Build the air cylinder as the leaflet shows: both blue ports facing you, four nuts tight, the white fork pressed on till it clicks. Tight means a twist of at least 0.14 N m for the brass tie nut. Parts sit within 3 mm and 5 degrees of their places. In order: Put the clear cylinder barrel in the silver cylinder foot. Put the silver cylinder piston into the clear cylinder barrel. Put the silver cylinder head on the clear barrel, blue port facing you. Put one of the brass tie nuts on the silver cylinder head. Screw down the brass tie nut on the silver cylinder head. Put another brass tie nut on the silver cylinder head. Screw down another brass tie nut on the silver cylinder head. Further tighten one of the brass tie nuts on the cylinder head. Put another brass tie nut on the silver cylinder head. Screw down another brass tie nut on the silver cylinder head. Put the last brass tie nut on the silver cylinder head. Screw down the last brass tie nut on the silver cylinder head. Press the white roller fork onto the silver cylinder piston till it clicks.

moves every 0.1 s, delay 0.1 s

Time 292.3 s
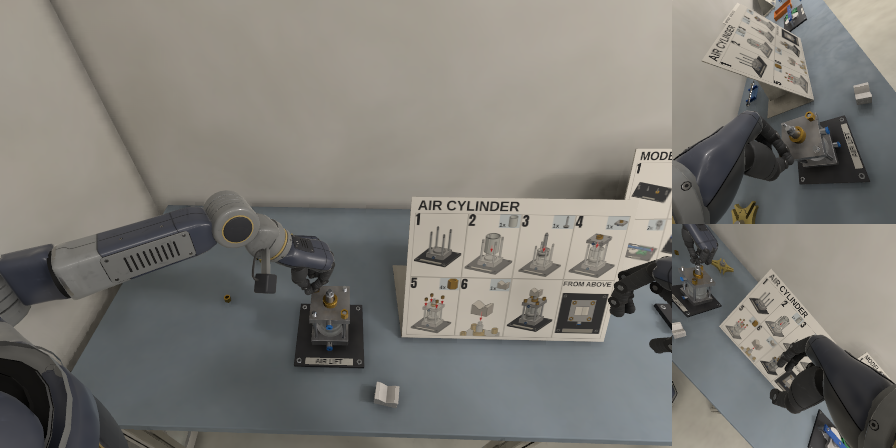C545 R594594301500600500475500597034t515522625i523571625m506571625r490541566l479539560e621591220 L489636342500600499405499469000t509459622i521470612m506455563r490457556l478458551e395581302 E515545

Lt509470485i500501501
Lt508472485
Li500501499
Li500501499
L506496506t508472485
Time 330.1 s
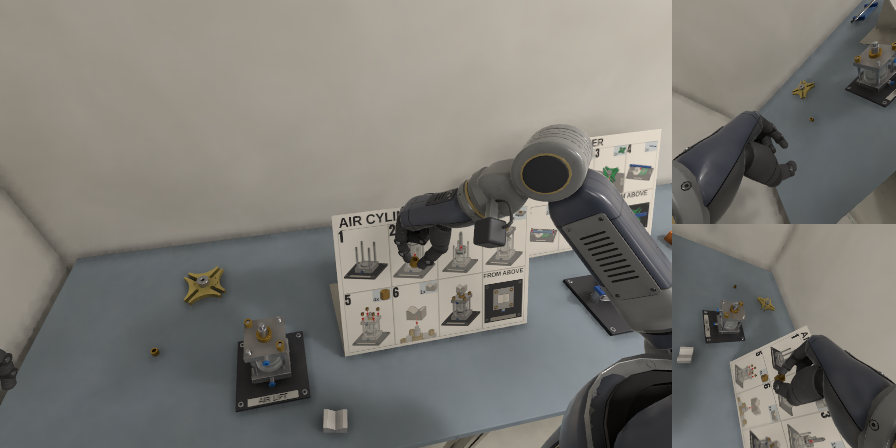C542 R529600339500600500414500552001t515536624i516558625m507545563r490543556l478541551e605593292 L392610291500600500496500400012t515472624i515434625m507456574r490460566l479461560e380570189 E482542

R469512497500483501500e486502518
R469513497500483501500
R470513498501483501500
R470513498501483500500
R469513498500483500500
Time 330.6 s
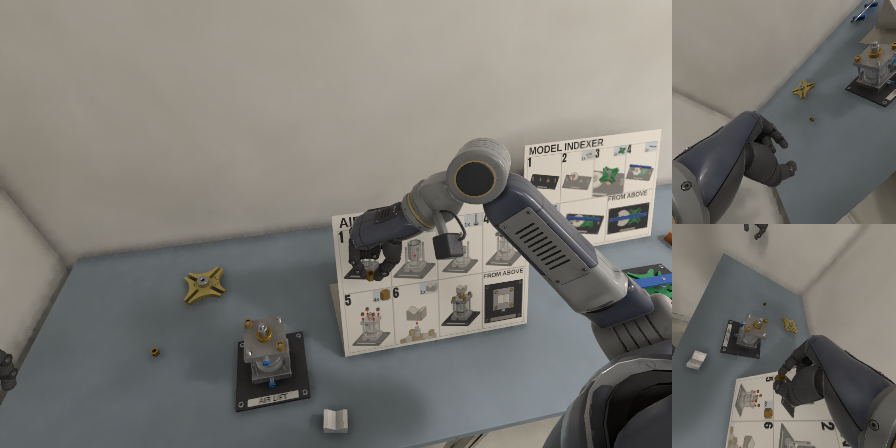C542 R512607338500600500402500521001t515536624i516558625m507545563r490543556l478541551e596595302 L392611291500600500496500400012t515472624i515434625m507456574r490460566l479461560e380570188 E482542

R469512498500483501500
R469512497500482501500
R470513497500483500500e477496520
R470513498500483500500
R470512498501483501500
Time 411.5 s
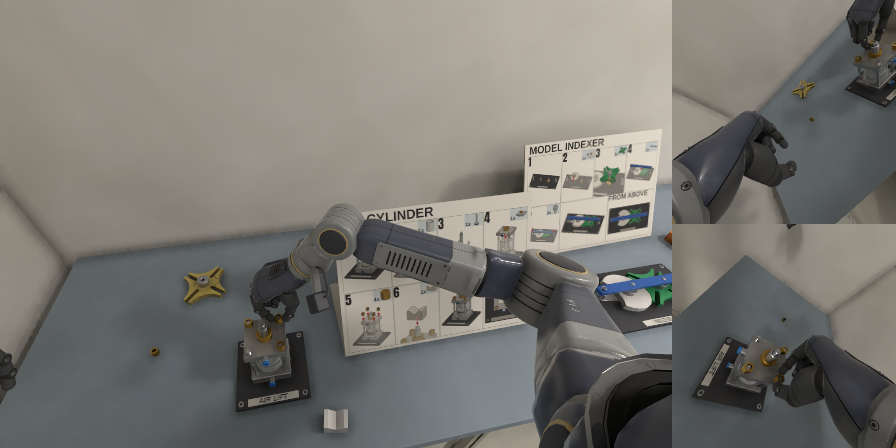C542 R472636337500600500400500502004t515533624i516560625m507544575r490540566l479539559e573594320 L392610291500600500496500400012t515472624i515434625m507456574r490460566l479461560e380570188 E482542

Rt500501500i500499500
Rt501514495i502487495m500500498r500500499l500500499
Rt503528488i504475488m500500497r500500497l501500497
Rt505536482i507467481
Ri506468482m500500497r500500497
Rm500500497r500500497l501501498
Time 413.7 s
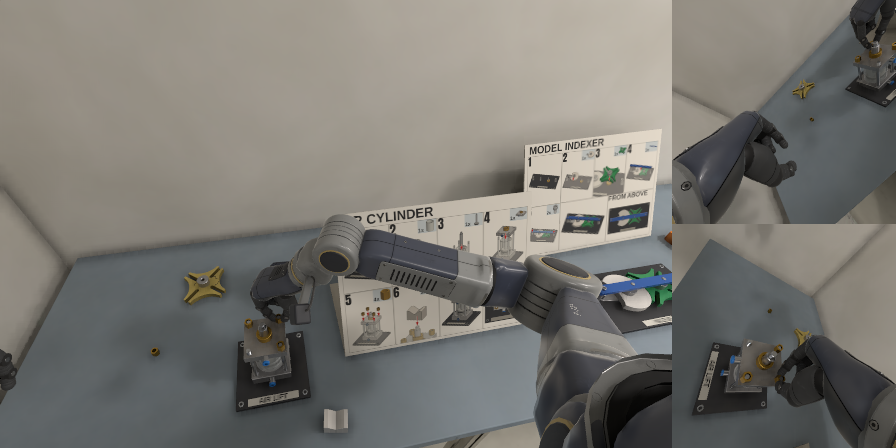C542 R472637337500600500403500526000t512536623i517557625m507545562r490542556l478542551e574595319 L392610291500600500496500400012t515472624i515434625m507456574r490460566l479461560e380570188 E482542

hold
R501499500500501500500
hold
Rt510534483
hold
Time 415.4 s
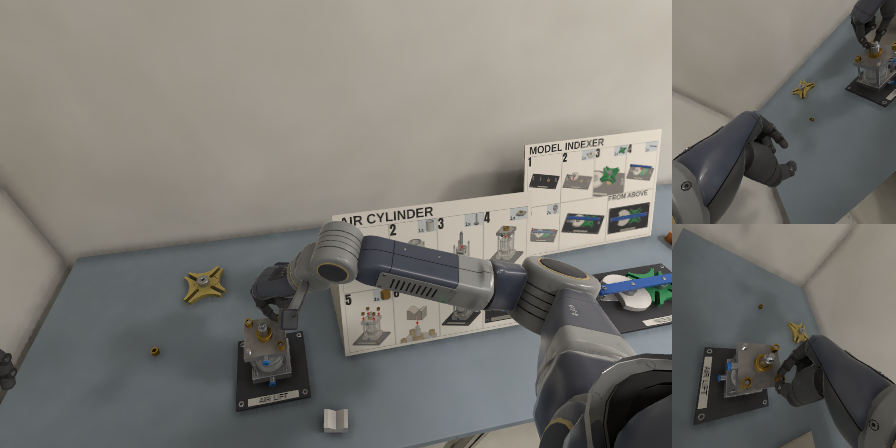C542 R472636337500600500408500539000t512536624i517557625m507545562r490543556l478542551e574596319 L392610291500600500496501400012t515472624i515434625m507456574r490460566l479461560e380570188 E482542

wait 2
R501499500500501500500
Rt514534482i506470483
hold
R501499500500501500500
hold
R501499500501502500500
Rt515535482
R501499500500501500500
hold
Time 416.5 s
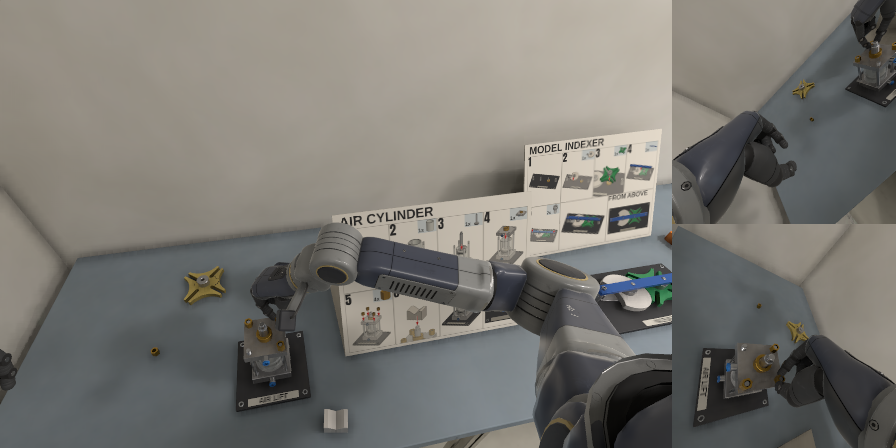C542 R472636337500600500409500541000t512535624i517556625m507545562r490543556l478542551e573596319 L392610291500600501496501400012t515472624i515434625m507456574r490460566l479461560e380570188 E482542

hold
hold
hold
R501499500500501500500t516535481i506471484
hold
hold
R501499500500501500500
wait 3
Rt509519493i502485494
Rt499500500i500499500
Rt500499500i500501500
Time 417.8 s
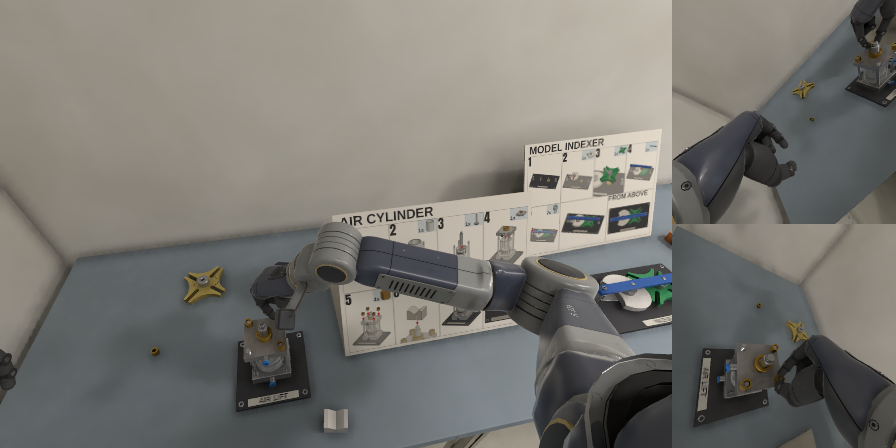C542 R472636337500600500409500541001t513535624i516556625m507545562r490543556l478542551e573596319 L392610291500600500496501400012t515472624i515434625m507456574r490460566l479461560e380570188 E482542

Rt501498500i500503500
R502500499500501500500t502497500i500504500
Rt502494500i500506500m500500502r500499502l500499501
Rt502495500i499507500m500497504r501497503l501497503
Rt501498500i499504500m500499505r500498506l500499504
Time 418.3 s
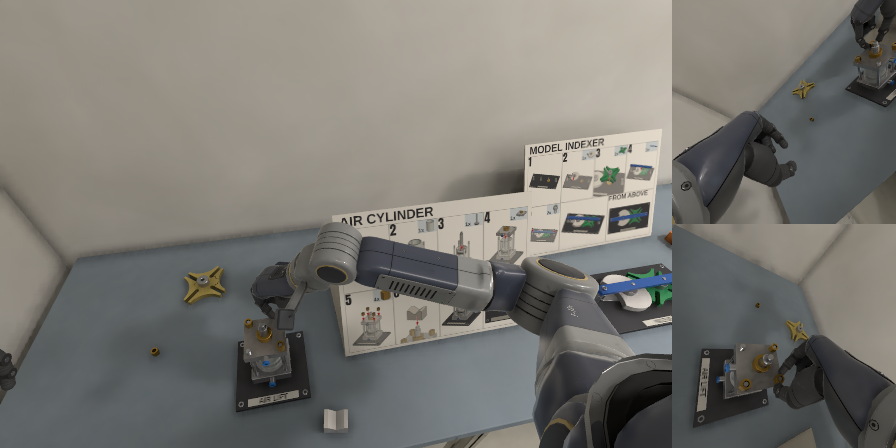C542 R472636337500600500409500542010t514529624i516563625m507545563r490542557l478542551e573596318 L392610291500600500496500400012t515472624i515434625m507456574r490460566l479461560e380570188 E482542

Rt501500500m499499508r500499504l501498504
Rr500500503l501499506
Rr500500502
Rm500500502r500500502
Rm500500502r500500502
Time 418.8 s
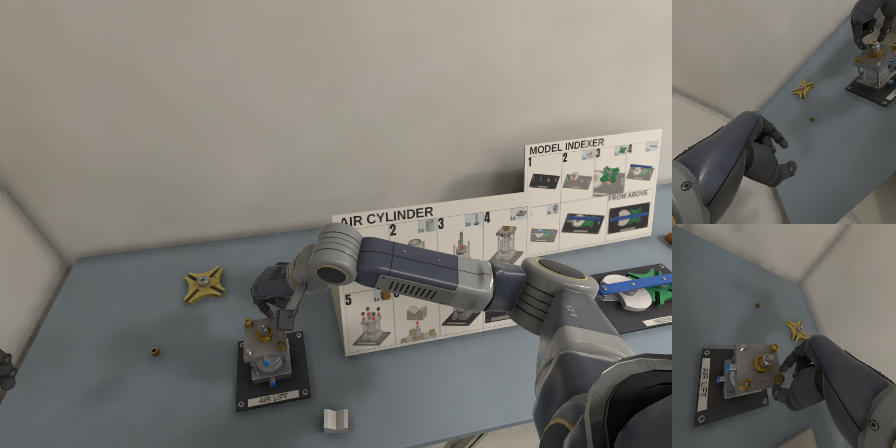C542 R472636337500600500409500542012t515528624i515566625m506543572r490540563l479539559e573596318 L392610291500600500496500400012t515472624i515434625m507456574r490460566l479461560e380570188 E482542

Rm500500502r500500502
Rr500500502
R501492499t501498500i500502500r500500502
R500479499
R492470499t500498500
R478467498500501500500e476479518
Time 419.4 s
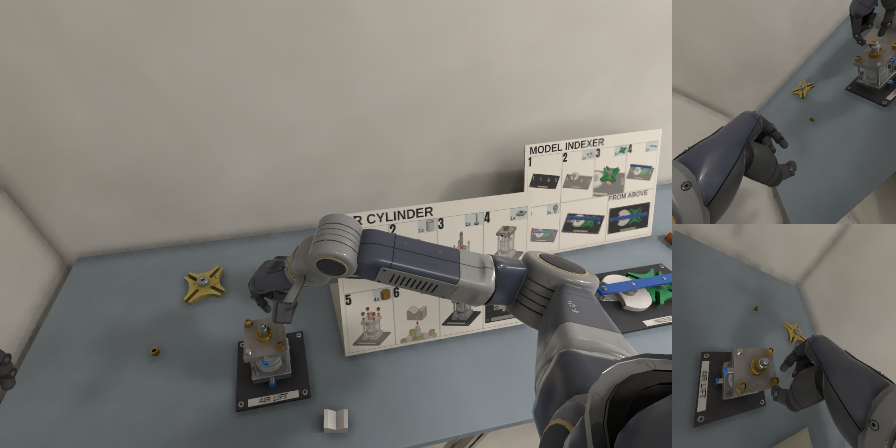C542 R470629337500600500409500542015t515526624i515568625m506543574r490540566l479539559e571593321 L392610291500600500496500400012t515472624i515434625m507456574r490460566l479461560e380570188 E482542

R465472498e463479520
R456482498500502500500e455484517
R452491497500502500500e451488513
R451496496e450490508
R450498496501502501500e450492503
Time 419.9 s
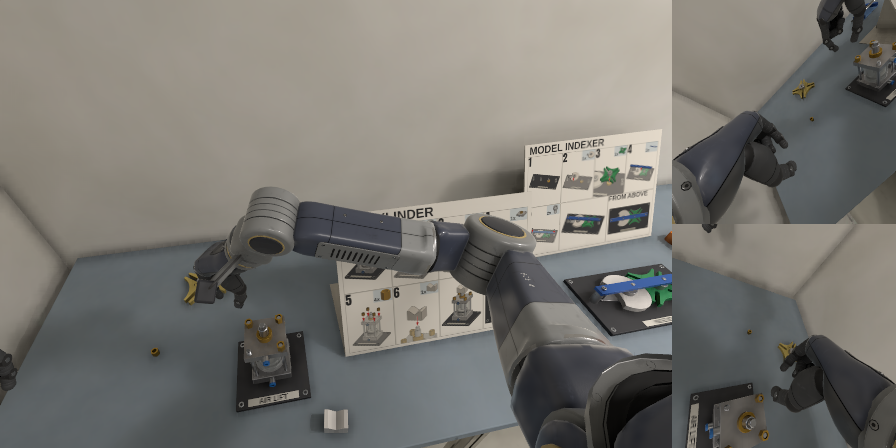C542 R449620336501600499410501544015t515526624i515568625m506543574r490540566l479539559e553585328 L392610291500600500496500400012t515472624i515434625m507456574r490460566l479461560e381570188 E482542

R451499497e450492499
R451500497501502501500e451493495
R451502498e450494491
R455510498500502501500e455497488
R461522498500502501500
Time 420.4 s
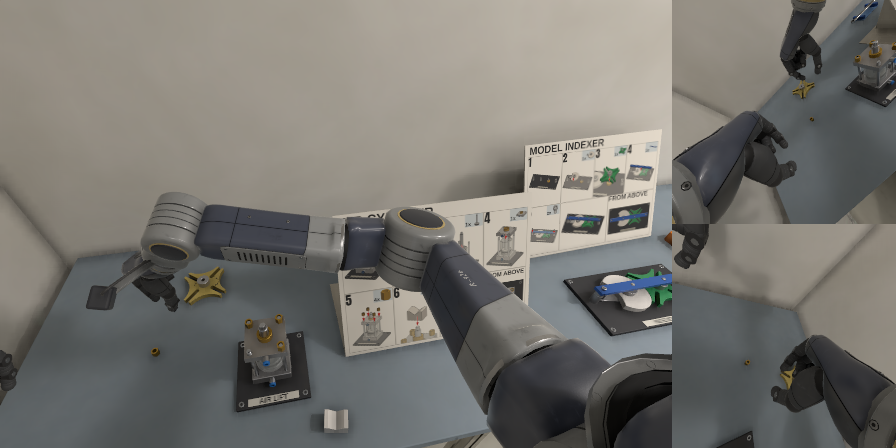C542 R422621335500600500412500547015t515526624i515568625m506543574r490540566l479539559e526581327 L392611291500600500496500400012t515472624i515434625m507456574r490460566l479461560e381570188 E482542

R470535498
R480544499501502501500
R487547500
R489546500501501501500e485514486
R491541500501501500500e485511486
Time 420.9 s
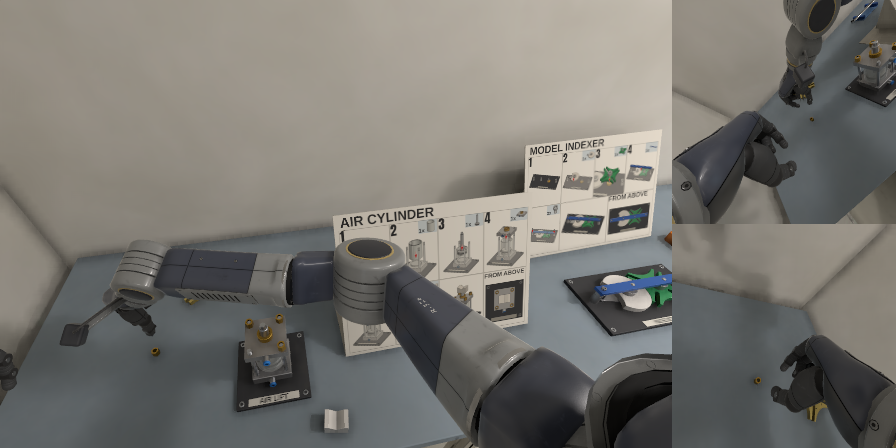C542 R407642334500600499413500550015t515526624i515568625m506543574r490540566l479539559e510587319 L392611291500600500496500400012t515472624i515434625m507456574r490460566l479461560e381570188 E482542

R494531500
R497520499
R500508500501501501500
hold
hold
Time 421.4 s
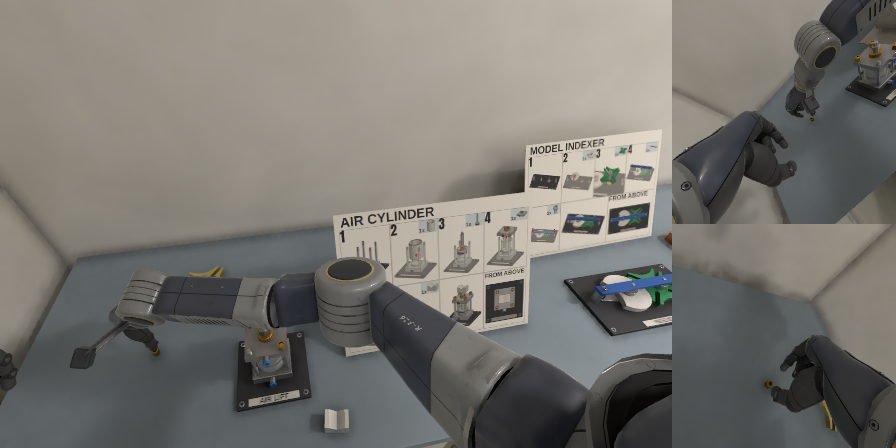C542 R404654334500600500414500551015t515526624i515568625m506543574r490540566l479539559e505591314 L392610291500600500496501400012t515472624i515434625m507456574r490460566l479461560e381570188 E482542

hold
R502513500
R502525501
R501525501
R501518500
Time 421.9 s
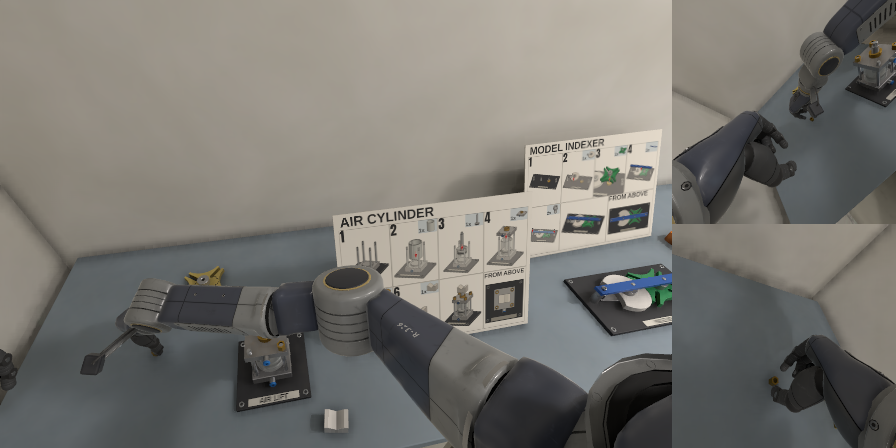C542 R405661335500600500414500551015t515526624i515568625m506543574r490540566l479539559e505593312 L392610291500600500496500400012t515472624i515434625m507456574r490460566l479461560e381570188 E482542

R502510500
hold
R501499499
hold
Rt500504500i500497500
Rt500505500i500496500
hold
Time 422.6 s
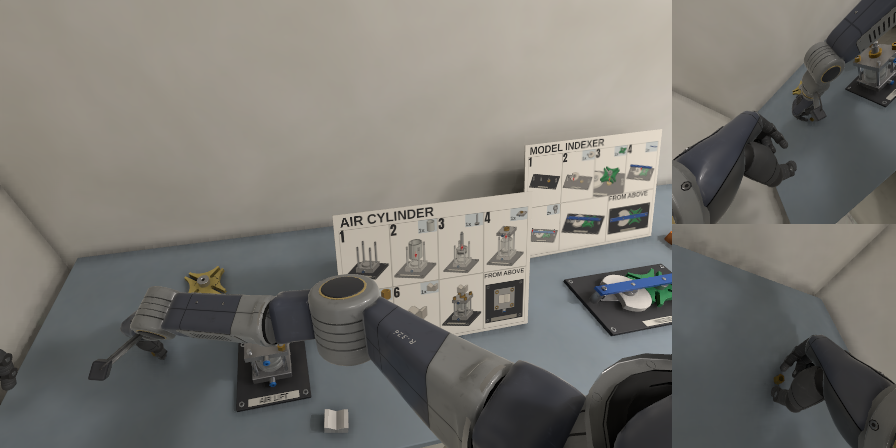C542 R404665335500600500414500551014t515526624i515567625m506543574r490540566l479539559e503595310 L392610291500600500496500400012t515472624i515434625m507456574r490460566l479461560e381570188 E482542

Rt500504500i500496500
Rt500504500i500496500
Ri500496500
Rt500504500i500496500
Rt500504500i500496500
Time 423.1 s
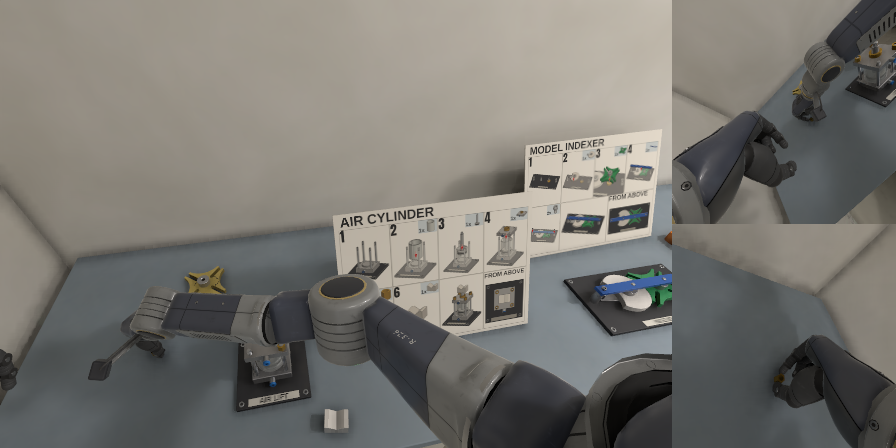C542 R404665335500600501414500551005t515533624i516561625m506543574r490540566l479539559e503595310 L392610291500600500496500400012t515472624i515434625m507456574r490460566l479461560e381570188 E482542

Rt500504500i500495500
Rt500502499i500497499
Rt501507497i502492497m500500498r500500498l500501499
Rt501513495i502487495m500500497r500500497l500500497
Rt501514495i502487495l501500497
Rm500500497r500500497l501500497
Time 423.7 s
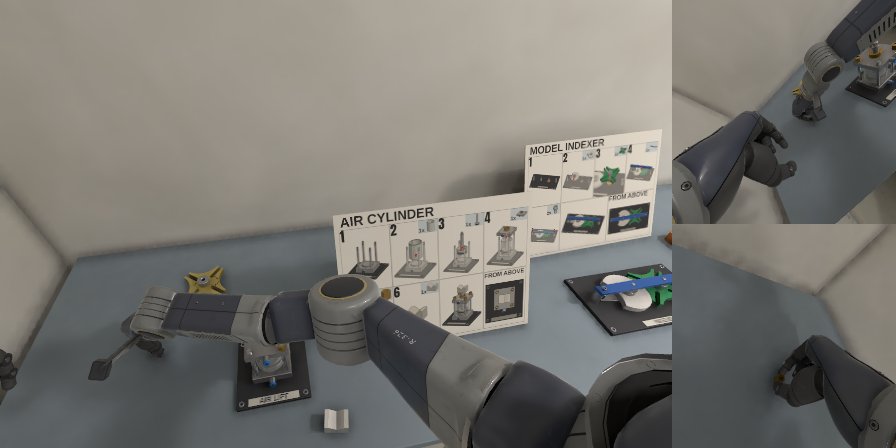C542 R404665335500600501414500551001t515535624i516558625m506543572r490540564l479539558e503595310 L392610291500600500496500400012t515472624i515434625m507456574r490460566l479461560e381570188 E482542

Rt502513496m500500497r500500497l501501498
Rm500500497l500500498
Rm500500497r500500497l500500498
hold
R502497499m500500497r500501497l500501498
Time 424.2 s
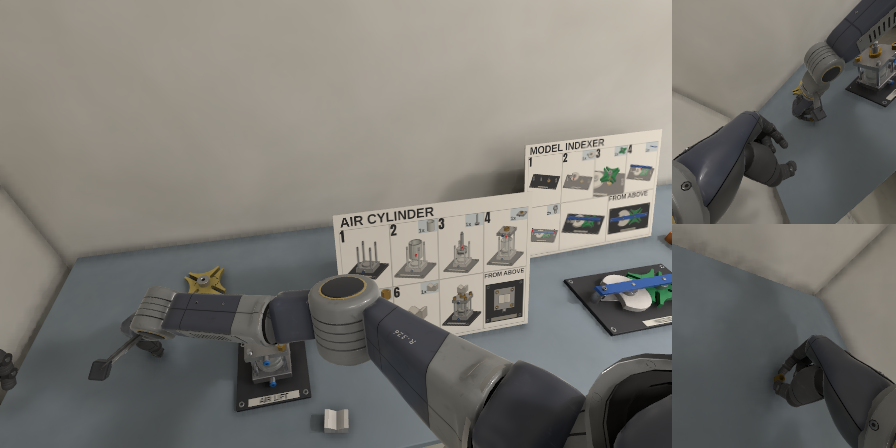C542 R404665335500600500414500551001t515535624i516558625m506544568r490540560l479539554e503595310 L392610291500600500496500400012t515472624i515434625m507456574r490460566l479461560e381570188 E482542

R502494499
R501489499m500500497l500501498
R501485499m500500497r500501498
R501483500
R502484500
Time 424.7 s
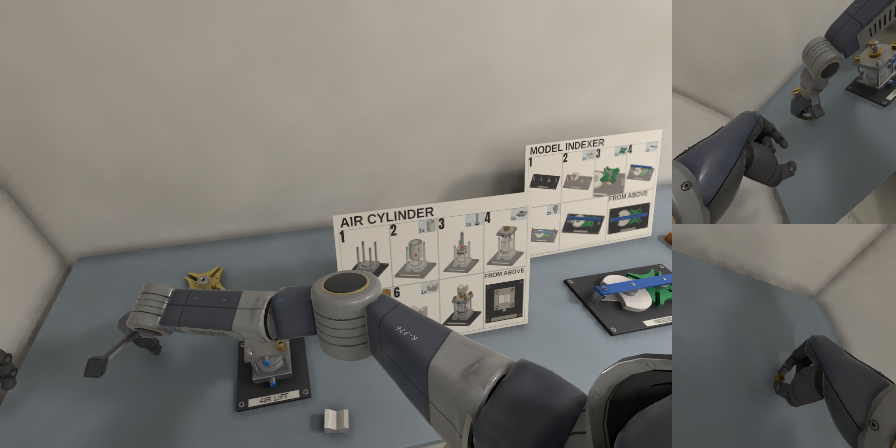C542 R404661335500600500414500551001t515535624i516558625m506544564r490541557l479541552e504594311 L392610291500600500496500400012t515472624i515434625m507456574r490460566l479461560e381570188 E482542

R502490499m500501499r499502499l500501499
hold
hold
R506488498499497500500e505493507
R511477497500493500500
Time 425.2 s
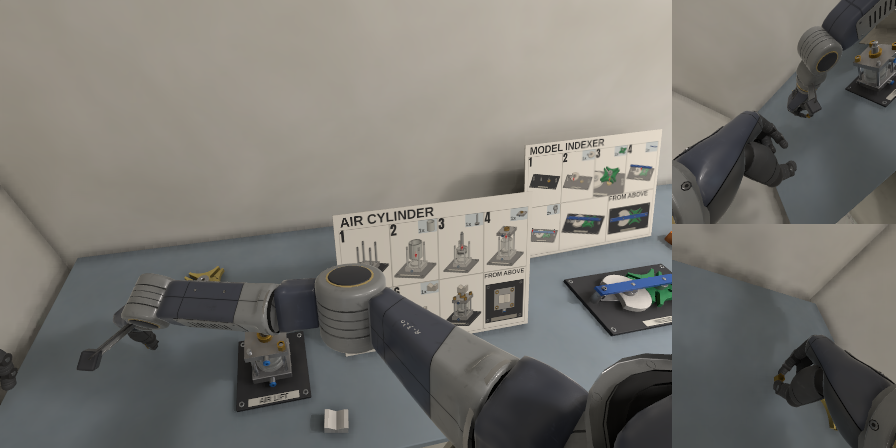C542 R405657335500600500414500551001t515535624i516558625m506545562r490543556l478542551e505593313 L392610291500600500496500400012t515472624i515434625m507456574r490460566l479461560e381570188 E482542

R519474496500489500500
R527478492500485500500
R531481492500483500500
R533486491499482500500
R535489490499482500500
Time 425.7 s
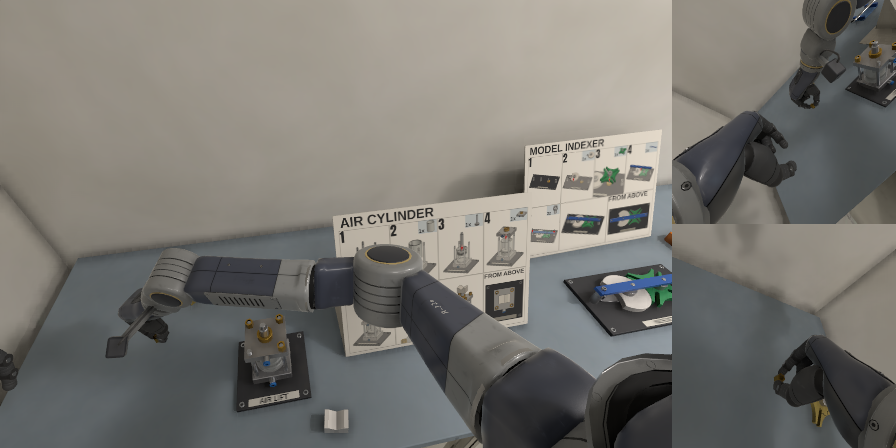C542 R415645332499600501405499531001t515535624i516558625m506545562r490543556l478542550e519591321 L392611291500600500496501400012t515472624i515434625m507456574r490460566l479461560e381570188 E482542

R535490490500483500500e532501509
R535489491500483499500
R534488491499482499500
R533486491499482500500
R533484491499483500500
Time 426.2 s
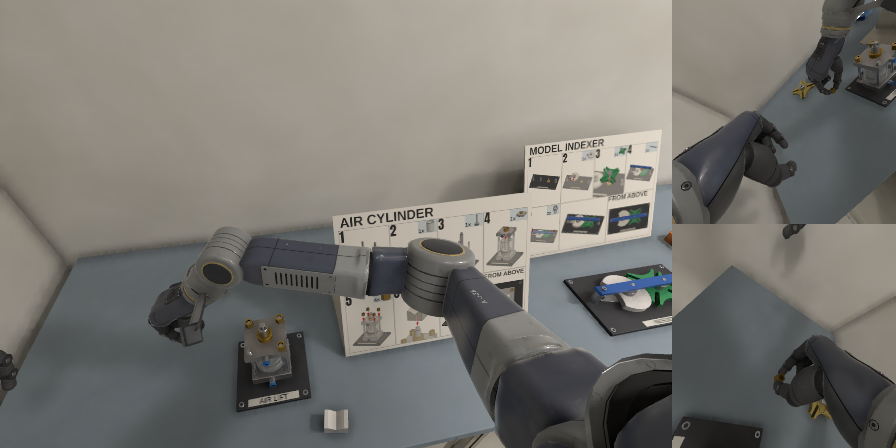C542 R433639328500600501400500499001t515535624i516558625m506545562r490543556l478542550e537593325 L392611291500600501496501400012t515472624i515434625m507456574r490460566l479461560e381570188 E482542

R533483491499483499500
R532482492500482499500
R531482492500482500500e519494502
R532483491499482500500e518494502
R531487492499483499500
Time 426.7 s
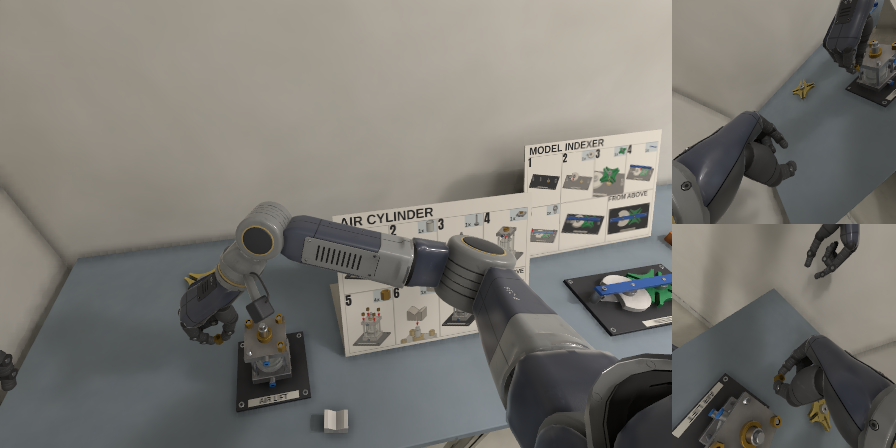C542 R450630323499600501406500467001t515535624i516558625m506545562r490543556l478542550e550592326 L392611291500600500496501400012t515472624i515434625m507456574r490460566l479461560e381570188 E482542

R528494493499485499500
R517506495500491500500
R506516498500497500500
R501512499
R501504499
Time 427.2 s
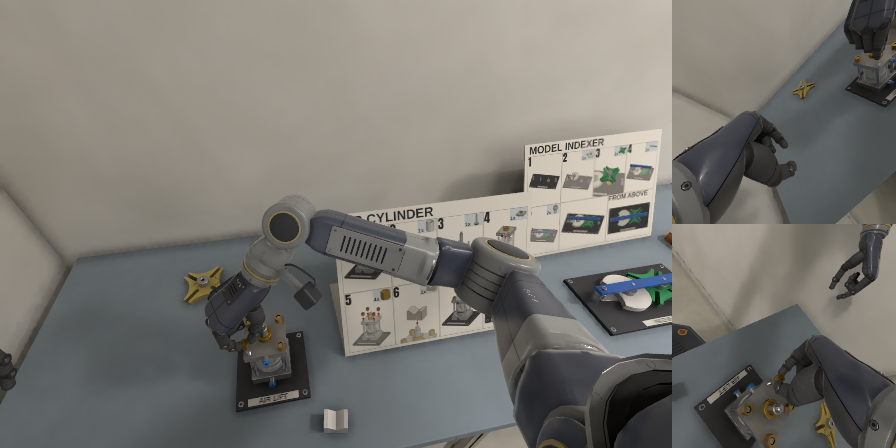C542 R461630321499600501415500448001t515535624i516558625m506545562r490543556l478542550e556594325 L392610291500600500496501400012t515472624i515434625m507456574r490460566l479461560e380570188 E482542

hold
hold
R502503500
R502507501
R502507501
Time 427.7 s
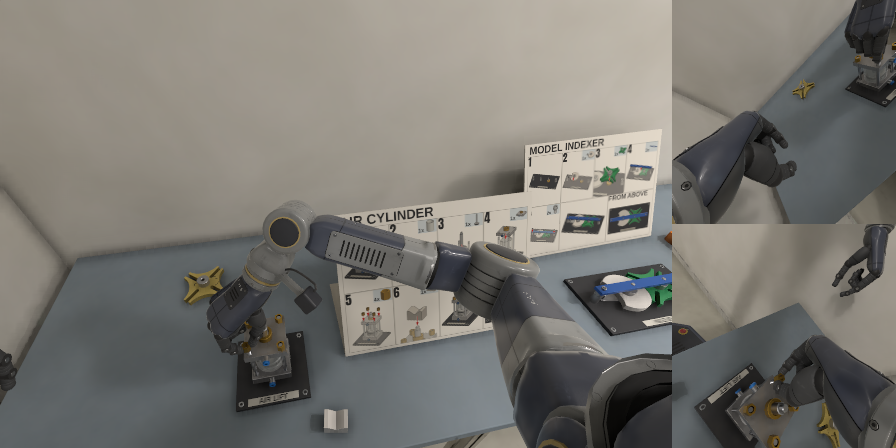C542 R461633321500600500415500448001t515535624i516558625m506545562r490543556l478542550e556594324 L392610291500600500496501400012t515472624i515434625m507456574r490460566l479461560e380570188 E482542

R501505500
R501504499
R501504499
hold
hold
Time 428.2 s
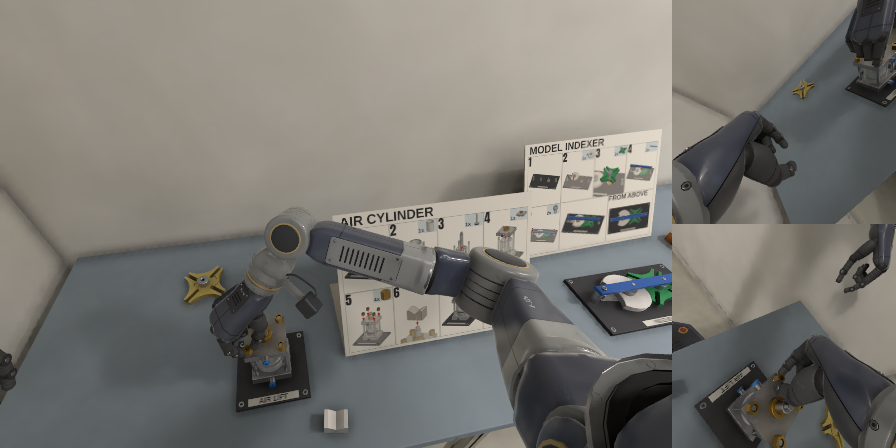C542 R461636321500600500415500448001t515535624i516558625m506545562r490543556l478542550e556596324 L392610291500600500496500400012t515472624i515434625m507456574r490460566l479461560e380570188 E482542

hold
R502500500500515500500t503522491i504480491m500500501r500500501l500500501e510500498
R502500499500530500500t505533484i506469484
R503500499500539500500i505468483e516518486
R503500498500544500500t507533484i503468482
R502500499500548500500r500500499
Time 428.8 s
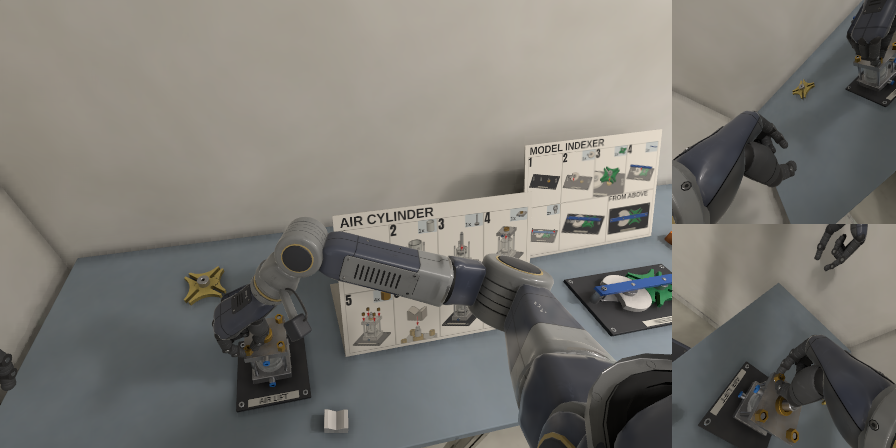C542 R461636321500600500402500483000t512537623i518557625m506545563r490543557l478542551e562600320 L392611291500600500496500400012t515472624i515434625m507456574r490460566l479461560e381570188 E482542

R502500499500549500500t510532484m500500499
R503500499500550500500
R503500499500552499500
R502500498500553499500e456510498
R502500497501552499500e451503501
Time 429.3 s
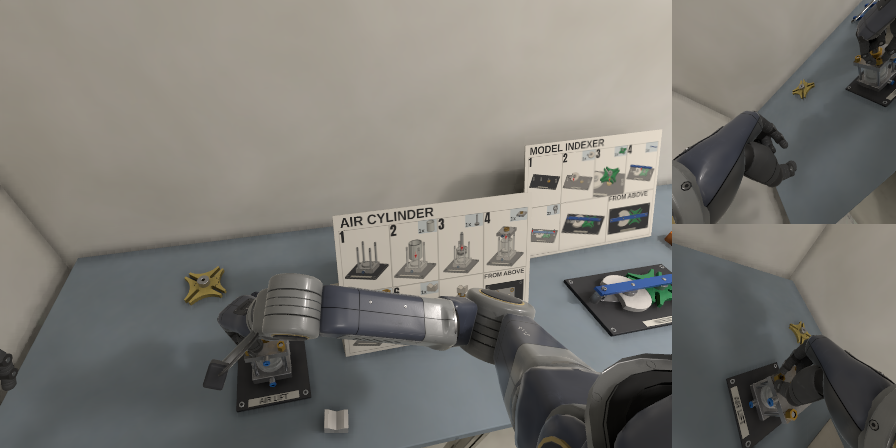C542 R461636321500600499427500568000t515537624i516558625m506545562r490543556l478542551e555610315 L392611291500600500496500400012t515472624i515434625m507456574r490460566l479461560e380570188 E482542

R502500497501547499500
R502500497500540499500
R501500497500529499500
hold
R502500497500503499500
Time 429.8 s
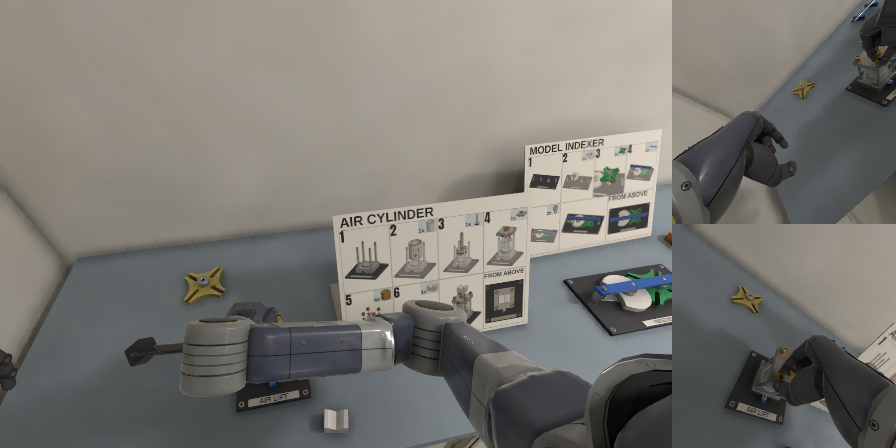C542 R462636321499600500498500600000t517537624i516558625m506545562r490543556l478542551e534612313 L392611291500600500496500400012t515472624i515434625m507456574r490460566l479461560e381570188 E482542

hold
hold
R501500498t501517493i503483493
R501500498499495499500t499500500i500499500e504496504
R501500498499476499500t500498500i500501500
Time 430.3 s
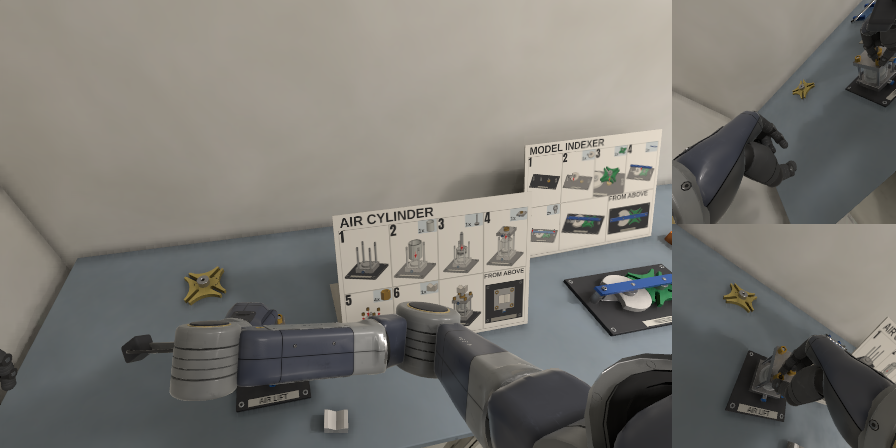C542 R462636320499600501501499600000t518537624i516558625m506545562r490543556l478542551e532612312 L392610291500600500496500400012t515472624i515434625m507456574r490460566l479461560e381570188 E482542

R501500499499456500500t500497500i500502500e544496509
R502500499500446500500t500496500i500502499
R502500499500445500500t499494500i500503499m500500502r500499502l500500501e552490506
R501500499500446500500t498495500i500503499m500499507r500500504l500500503
R500499499499447501500i500503500m500499505r500499504l500499504
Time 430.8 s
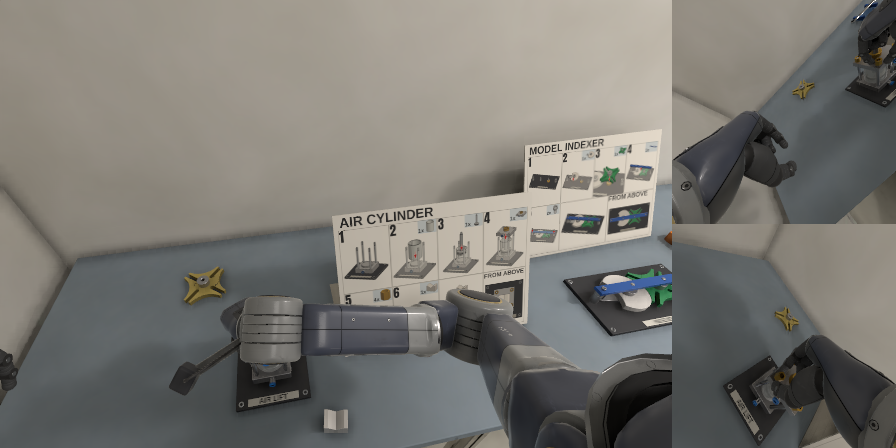C542 R461636320501600500425501566009t517531624i515564625m506545563r490542557l478542552e557607317 L392611291500600501496501400012t515472624i515434625m507456574r490460566l479461560e380570188 E482542

R500499499499449501500i499501501m500499508r500498506l501498506e523478510
R501499500500452501500t499500501i500499501r500498505
R500499501500454501500i500498500m500500505r500499504
R500498501499453501500r500500502
R499498500499458501500m500500502r500500502l501500501
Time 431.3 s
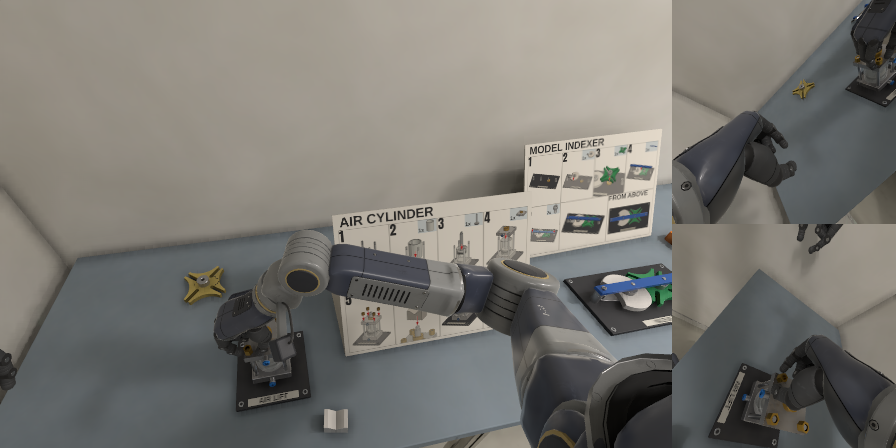C542 R461636320501600501401501489011t516529624i515565626m507543572r490540564l478540558e563598321 L392610291500600501496501400012t515472624i515434625m507456574r490460566l479461560e380570188 E482542

R499498499499476501500
R501499499500492500500
R502499499
hold
Rt499506499i500496500
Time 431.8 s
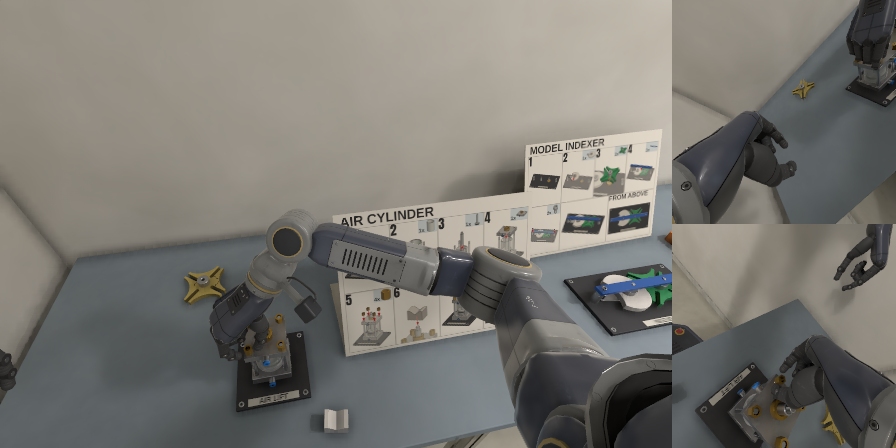C542 R461635320500600500413500451010t516529625i515565625m507543574r490540566l479539559e557596324 L392610291500600500496500400012t515472624i515434625m507456574r490460566l479461560e381570188 E482542

hold
R501500500500501500500i500496500
R501500499500502500500t501500500i500497500
R501500499500506500500t501509497i501491497m500500499r500500499
R501500499500517500500t502521492i503480492m500500497r500500497l500500498
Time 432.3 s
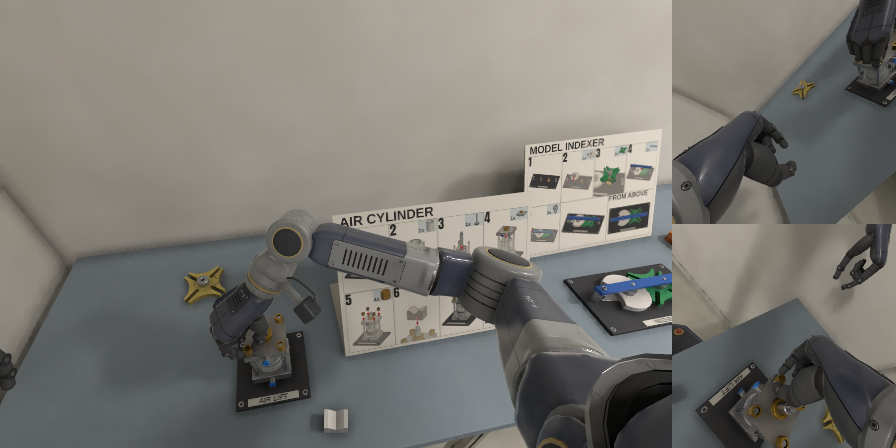C542 R461636320500600500412500452004t515533624i516560625m507543574r490540566l479539559e557596323 L392610291500600500496500400012t515472624i515434625m507456574r490460566l479461560e380570188 E482542

R501500499500529500500t504531486i506473486
R501499499500539500500t505532485i506472485m500500497r500500497l501500497e512518487
R502499499500545500500m500500497r500500497
R501499500500548500500t505531485i506472485m500500497l501501498
R501499500501549500500t505529487i505474487m500500497r500500497l500500498
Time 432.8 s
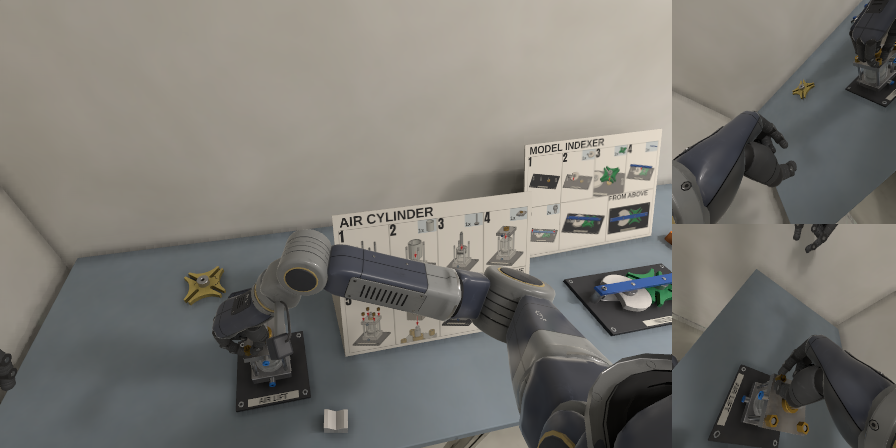C542 R461636320500600500400500508000t514536623i516557624m507543570r490540562l479540556e562602319 L392610291500600500496500400012t515472624i515434625m507456574r490460566l479461560e380570188 E482542

R502499499501550500500t505527488i505475488m500500497l500500498
R502500500500552500500t504525489i504477489m500500497r500501497l500500498
R502500500500552500500t504522491i503479490m500500497r500501497l500501498e456507498
R502500499501550499500t504520492i503481491m500500497l500501498
R501499499501544499500t505519493i500482492r500501498l500501498e454500497
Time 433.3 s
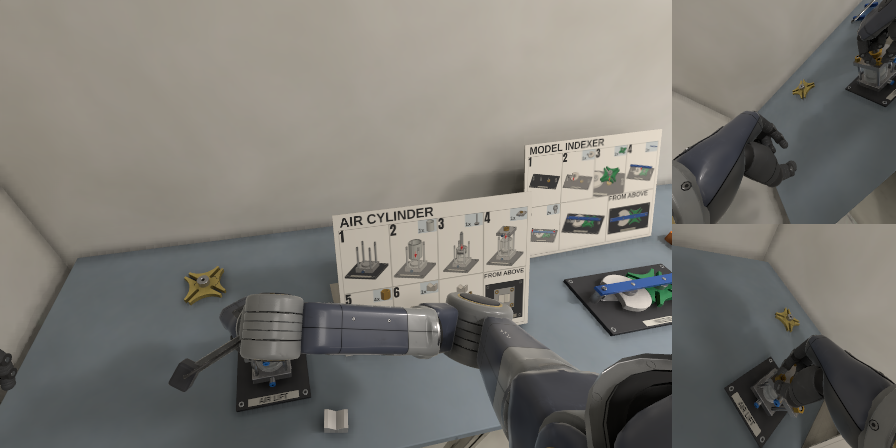C542 R461636321499600499448500585000t514536623i519557625m507544566r490541558l479540553e548610315 L392610291500600500496500400012t515472624i515434625m507456574r490460566l479461560e380570188 E482542

R501499499500537499500t507519493i497483492m500501498
R502499499500524499500t508521492i502480491l500501499
Rr499501499
hold
R502499499500500500500
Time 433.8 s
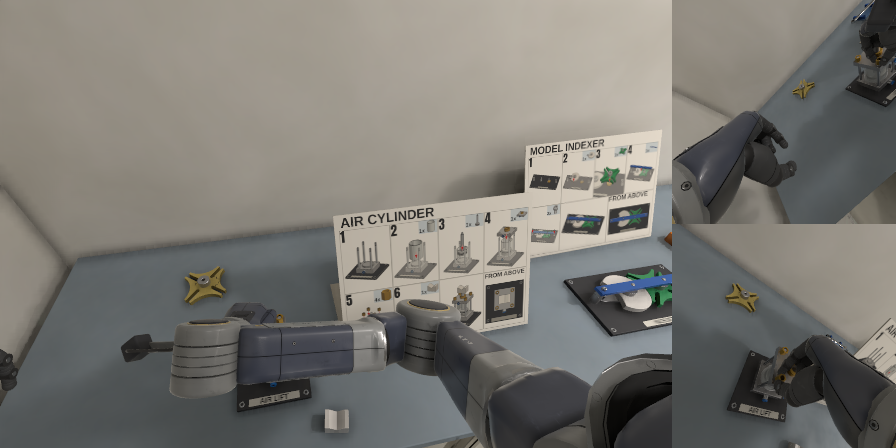C542 R461636321500600500501500600000t515536623i518558625m507545563r490542556l478542551e533611313 L392611291500600500496500400012t515472624i515434625m507456574r490460566l479461560e381570188 E482542

Rt503518493i501481492r500501500
Rt501508497i500492497
R501500499500498500500t500499500i501500500r500499500
R502500499500484500500t500498500i502502500r500499500
R502499499500466500500t500497500i501503500e533496509
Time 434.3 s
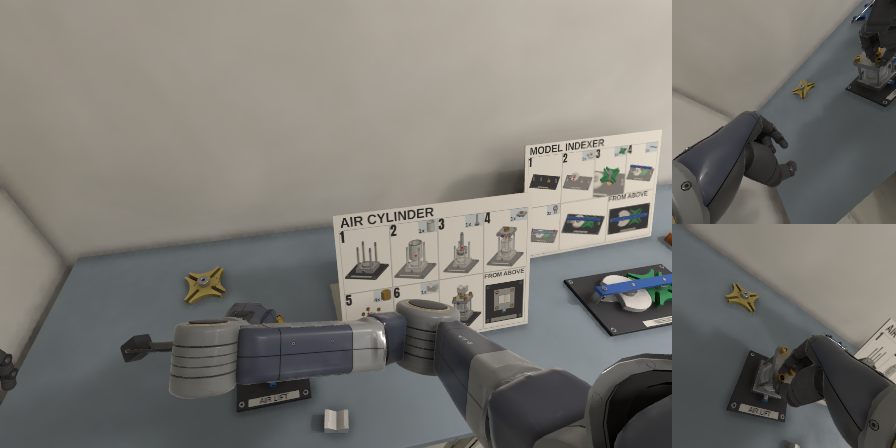C542 R461636321500600500500500600002t516535623i517559625m507545563r490543556l478542551e533611313 L392611291500600500496500400012t515472624i515434625m507456574r490460566l479461560e381570188 E482542

R502500500500456500500t500497500
R502500500500454500500e546493507
R501499499500454500500
R501499499500453500500t499498500i499500500m500499504r500500503l500499503
R501499499500453501500t499497500i498501500m500499506r500499503e533482506
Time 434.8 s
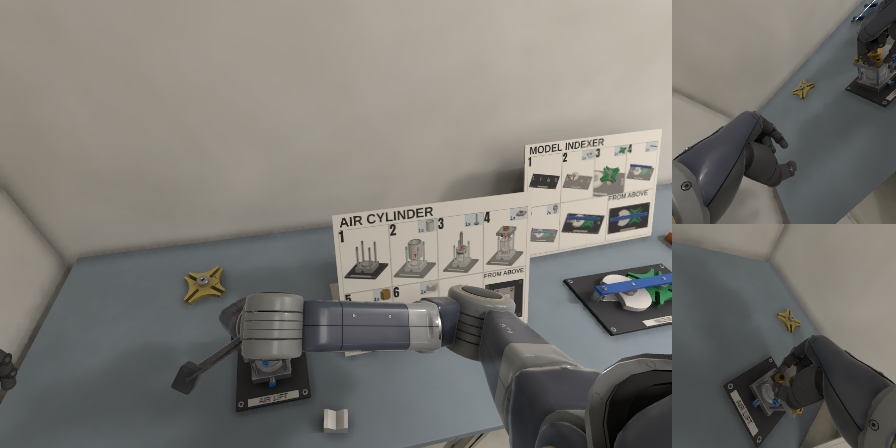C542 R461636321501600500431501572007t516532624i518562625m507545563r490542556l478542551e553608317 L392610291500600500496501400012t515472624i515434625m507456574r490460566l479461560e380570188 E482542

R501499500499454501500t499497501i498502501r500499507l501498506
R502499501499454501500m499500506l500499503
R501499501499453501500i499502500m499500502l500500503
R501498500499453501500m500500502r500499503l500500502
R500498500500455501500m500500502r500500502
